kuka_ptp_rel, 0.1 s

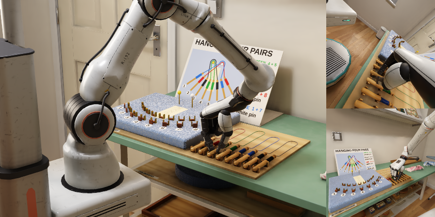R joints 16 26 106 11 83 -159, 514 -19 34, 0 -1 -100, -19 98 0, 0, tips 22 52 175, 23 81 178, 9 62 94, -14 58 83, -30 58 75. Torso joints 453. Camera -602 -1124 713, 60 73 -33, 78 -63 0

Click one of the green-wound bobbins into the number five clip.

PTP_REL {A1 0.20, A2 -0.31, A3 0.00, A4 0.00, A5 0.70, A6 -1.04}
